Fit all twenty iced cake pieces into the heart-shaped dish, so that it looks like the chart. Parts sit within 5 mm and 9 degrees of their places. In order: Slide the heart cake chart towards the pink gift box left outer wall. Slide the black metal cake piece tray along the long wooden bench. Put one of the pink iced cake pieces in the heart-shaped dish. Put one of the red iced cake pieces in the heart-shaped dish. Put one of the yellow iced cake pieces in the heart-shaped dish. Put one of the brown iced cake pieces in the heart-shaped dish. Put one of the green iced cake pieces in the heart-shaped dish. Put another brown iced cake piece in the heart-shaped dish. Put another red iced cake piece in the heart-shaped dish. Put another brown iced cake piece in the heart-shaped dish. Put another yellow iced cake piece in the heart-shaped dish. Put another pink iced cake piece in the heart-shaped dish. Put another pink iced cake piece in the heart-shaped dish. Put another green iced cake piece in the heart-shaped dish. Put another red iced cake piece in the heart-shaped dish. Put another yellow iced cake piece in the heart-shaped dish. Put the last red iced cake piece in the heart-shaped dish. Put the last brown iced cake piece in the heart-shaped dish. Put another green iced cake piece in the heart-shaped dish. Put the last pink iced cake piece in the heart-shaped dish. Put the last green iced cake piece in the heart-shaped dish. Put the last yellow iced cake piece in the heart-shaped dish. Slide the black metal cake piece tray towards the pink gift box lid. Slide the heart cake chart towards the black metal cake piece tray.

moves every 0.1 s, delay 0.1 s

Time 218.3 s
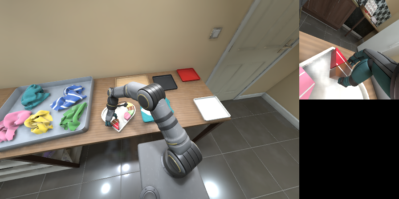C552 R435660323500600501454501411044t512509604i518567605m503565605e499574307 E490552

Rt500498500i500503500m500503500
Rt500497500m500503500
Rt500499500i500502500m500504500
Ri500502500
Rt501501500
hold
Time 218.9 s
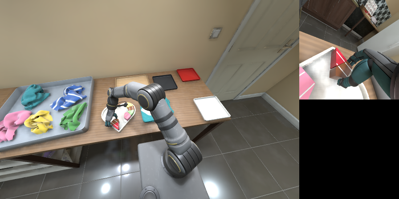C552 R435660323500600501454501411051t512507604i518571605m503570605e499574307 E490552

hold
R501494500
R501488500
R500475501500502500500
R499465502499505500500m500501500
R497463505499511500500
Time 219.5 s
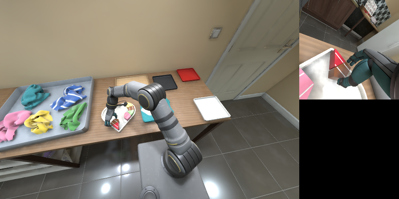C552 R435657323500600501454501411051t513507604i518571605m503571605e499573306 E490552

R495468508499517500500i500501500
R494474510499521500500
R494478511500523500500t500499500m500501500
R493480511500524501500
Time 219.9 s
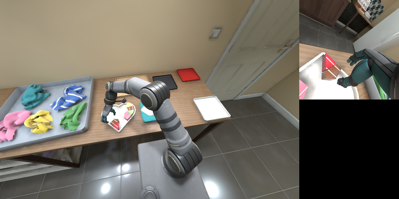C552 R433647324500600500442500419051t513507604i518571605m503571605e502568303 E490552

R493480511500525500500i500501500
R493480511500525500500
R493480512500525500500t500499500
R493481512500524500500
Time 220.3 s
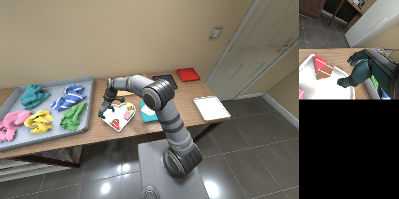C552 R431641328500600500423500437053t513507604i518572605m503572605e504564300 E490552

R493481512499524501500m500501500
R493481511499524501500
R493481511500524501500t500499500i500501500
R493481511500524500500
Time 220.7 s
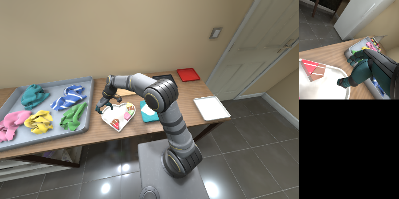C552 R429635331500600500409500459054t513506604i518572605m503573605e506561297 E490552

R493482511500524500500i500501500m500501500
R494484511500524500500
R493487511500524500500t500499500i500501500
R494491511500525500500
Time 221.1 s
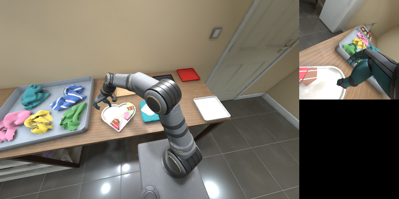C552 R426630334500600499401500483055t513506604i518573605m503573605e507558293 E490552

R493495511500525500500t500499500m500501500
R493498512500525500500
R493499512500524501500t500499500i500501500
R492499512500524501500
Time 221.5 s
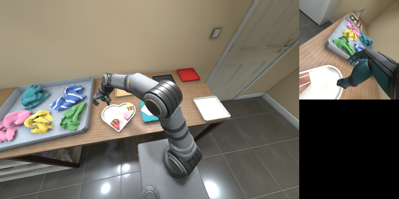C552 R424628338500600499400500509057t513505604i518574605m503574605e506557290 E490552

R493499511501524500500t500499500m500501500
R493499511500524500500
R493499511500524500500t500499500i500501500
R493499512500524500500
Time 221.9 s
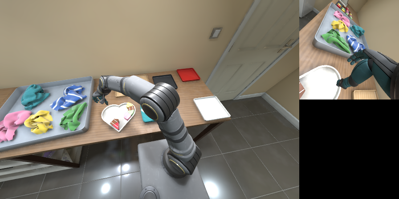C552 R422628341500600499406500534058t513504604i518575605m503575605e503556287 E490552

R493499511501524500500t500499500m500501500
R493499511501525500500e480507484
R493499511501524500500t500499500e479508483
R493498511500523500500
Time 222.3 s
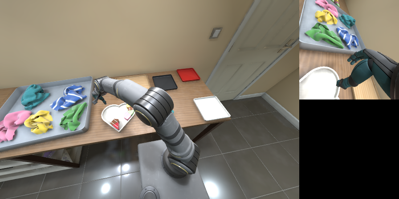C552 R419628345500600499418501557060t513503604i518575605m503576605e499558283 E490552

R494499510500520500500
R496499508500516500500
R497499505501511500500
R499499503501507500500
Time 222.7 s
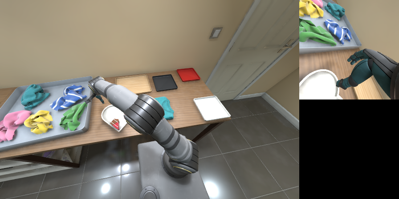C552 R417628348500600499433501574060t513503604i518575605m503576605e493560280 E490552

hold
hold
hold
hold
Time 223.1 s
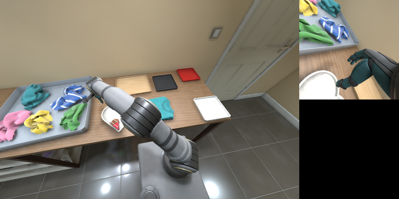C552 R416628348500600500437500578060t513503604i518575605m503576605e491561279 E490552

hold
hold
R502500501
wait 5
B499504500
B499510500
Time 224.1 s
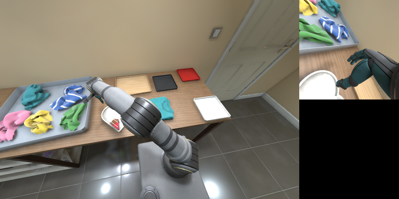C552 R417628348500600500437500578060t513503604i518575605m503576605e491561279 E490552

B498516500
B498521500
B497527500
B496532500
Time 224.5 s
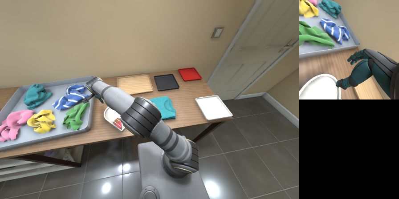C552 R416628348500600500437500578060t513503604i518575605m503576605e491561278 E490552

B495537500
B495542500
B495547500
B494551500
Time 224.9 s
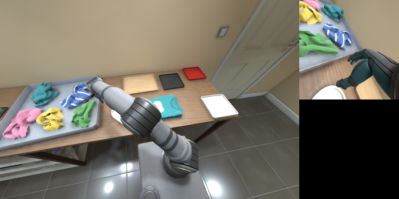C552 R416628348500600500437500578060t513503604i518575605m503576605e491561279 E490552

B493555500
B493559500
B493563500
B492566500
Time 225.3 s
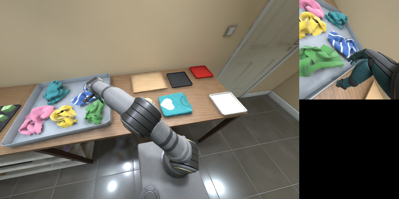C552 R416628348500600500437500578060t513503604i518575605m503576605e491561279 E490552

B491569500
B491572500
B492574500
B491576500
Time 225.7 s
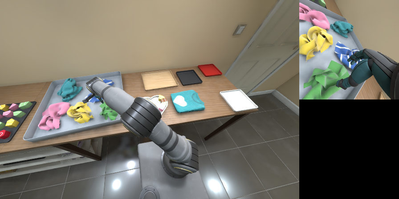C552 R416628348500600500437500578060t513503604i518575605m503576605e491561279 E490552

B491577500
B491578500
B491579500
B490580500
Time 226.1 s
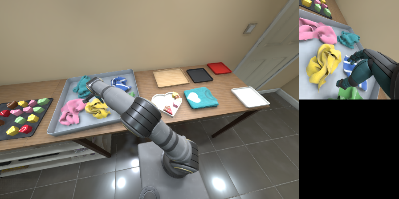C552 R417628348500600500437500578060t513503604i518575605m503576605e491561279 E490552

B490579500
B491579500
B491578500
B491577500
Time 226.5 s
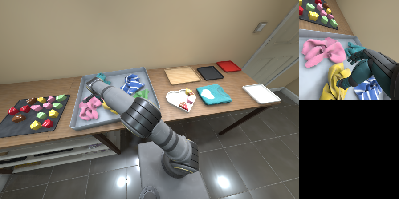C552 R417628348500600500437500578060t513503604i518575605m503576605e491561279 E490552

B491574500
B491572500
B491570500
B492568500
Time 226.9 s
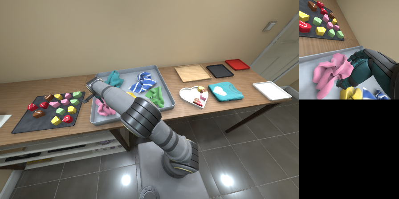C552 R417628348500600500437500578060t513503604i518575605m503576605e491561278 E490552

B493565500
B493561500
B493557500
B494553500
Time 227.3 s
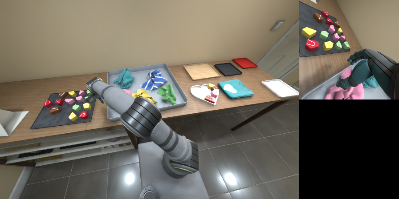C552 R417628348500600500437500578060t513503604i518575605m503576605e492561278 E490552

B494549500
B495544500
B495539500
B496534500
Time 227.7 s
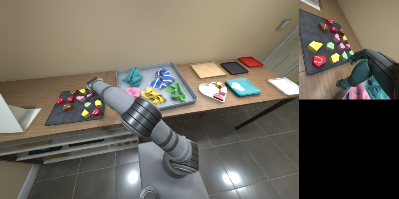C552 R417628348500600500437500578060t513503604i518575605m503576605e492561279 E490552

B496529500
B497524500
B498519500
B499513500
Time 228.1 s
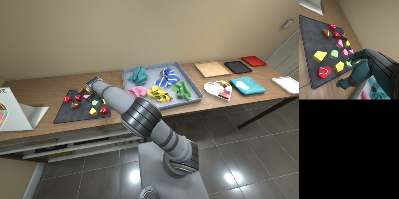C552 R417628348500600500437500578060t513503604i518575605m503576605e492561279 E490552

B499507500
hold
hold
hold
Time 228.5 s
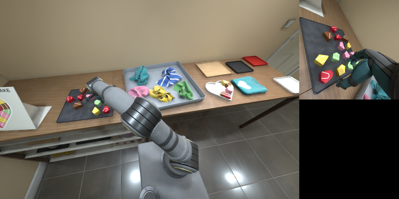C552 R417628348500600500437500578060t513503604i518575605m503576605e492561279 E490552

hold
R500504501
R500509501
R499519501
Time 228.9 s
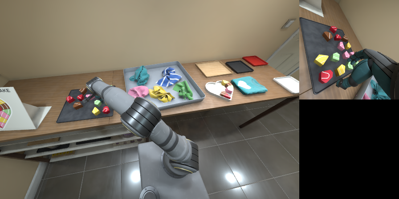C552 R417628348500600500437500578060t513503604i518575605m503576605e491561279 E490552

R497529501
R497539501
R497546501
R499547501
